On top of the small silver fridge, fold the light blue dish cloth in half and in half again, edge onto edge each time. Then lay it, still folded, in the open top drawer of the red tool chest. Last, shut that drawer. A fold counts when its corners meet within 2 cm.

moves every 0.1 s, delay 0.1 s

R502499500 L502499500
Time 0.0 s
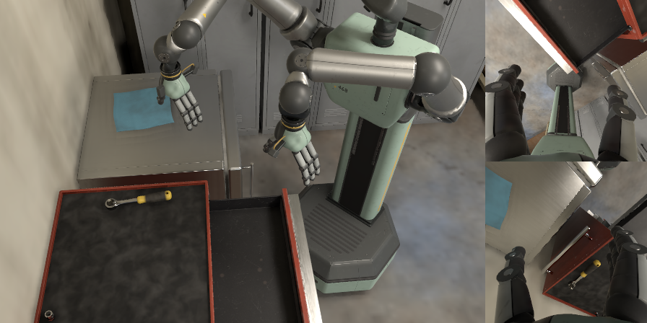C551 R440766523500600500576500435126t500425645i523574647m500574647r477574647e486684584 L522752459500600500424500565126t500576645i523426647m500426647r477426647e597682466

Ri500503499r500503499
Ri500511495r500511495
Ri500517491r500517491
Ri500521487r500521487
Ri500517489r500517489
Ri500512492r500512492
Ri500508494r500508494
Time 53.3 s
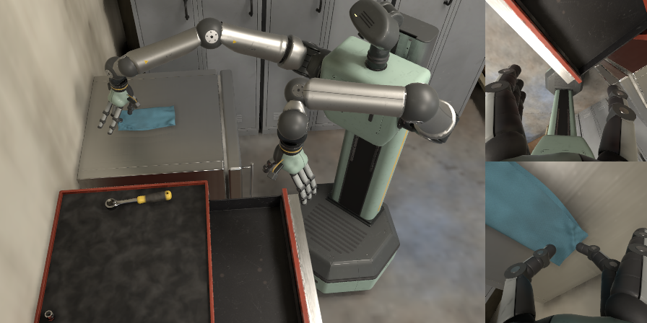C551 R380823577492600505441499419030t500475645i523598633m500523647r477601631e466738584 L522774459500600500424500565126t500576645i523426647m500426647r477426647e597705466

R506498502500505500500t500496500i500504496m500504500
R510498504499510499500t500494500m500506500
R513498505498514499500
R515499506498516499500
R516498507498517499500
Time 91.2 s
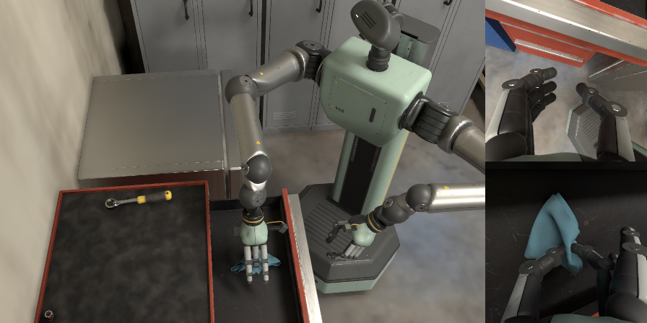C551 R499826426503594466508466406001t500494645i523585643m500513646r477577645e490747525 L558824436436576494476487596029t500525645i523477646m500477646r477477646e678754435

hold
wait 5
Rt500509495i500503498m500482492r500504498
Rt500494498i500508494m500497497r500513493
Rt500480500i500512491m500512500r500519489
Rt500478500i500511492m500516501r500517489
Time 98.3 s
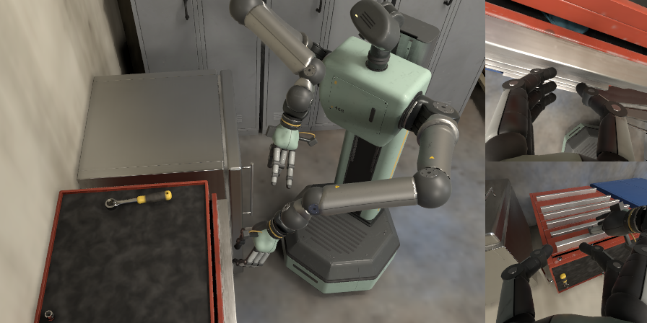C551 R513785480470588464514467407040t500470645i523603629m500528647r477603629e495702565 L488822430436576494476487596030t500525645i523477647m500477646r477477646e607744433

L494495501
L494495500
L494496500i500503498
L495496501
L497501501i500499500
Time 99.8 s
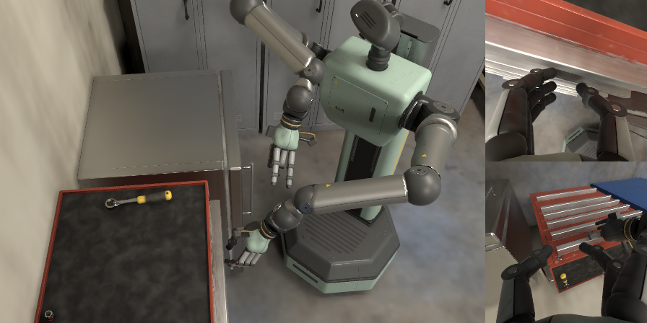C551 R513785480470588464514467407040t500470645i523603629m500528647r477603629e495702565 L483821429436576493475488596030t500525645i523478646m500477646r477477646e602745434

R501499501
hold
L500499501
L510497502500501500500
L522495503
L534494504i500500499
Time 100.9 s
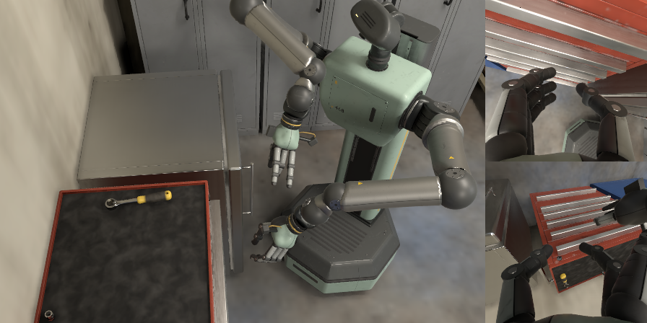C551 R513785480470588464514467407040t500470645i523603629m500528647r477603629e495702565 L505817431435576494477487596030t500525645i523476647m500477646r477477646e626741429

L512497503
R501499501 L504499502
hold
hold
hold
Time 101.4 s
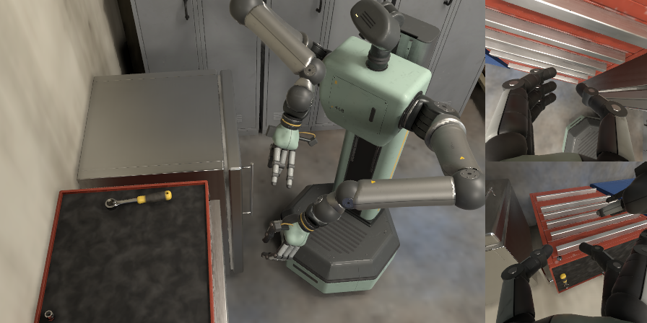C551 R513785480470588464514467407040t500470645i523603629m500528647r477603629e495702565 L510816432435576494477487596030t500525645i523477647m500477646r477477646e629740428

hold
hold
hold
hold
hold
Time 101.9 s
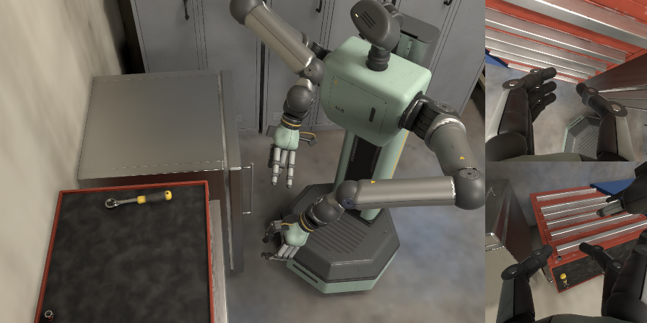C551 R513785480470588464514467407040t500470645i523603629m500528647r477603629e495702565 L510816432435576494477487596030t500525645i523477647m500477646r477477646e629740428

hold
hold
hold
hold
hold
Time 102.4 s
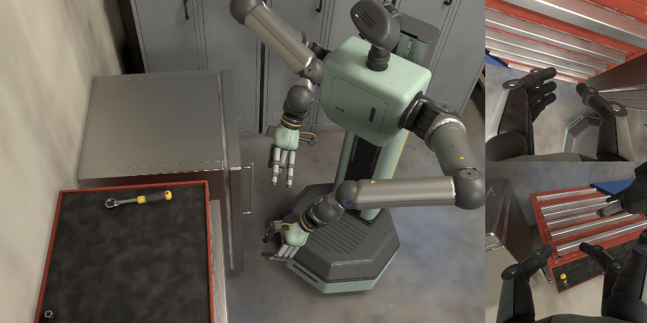C551 R513785480470588464514467407040t500470645i523603629m500528647r477603629e495702565 L510816432435576494477487596030t500525645i523477647m500477646r477477646e629740428

done
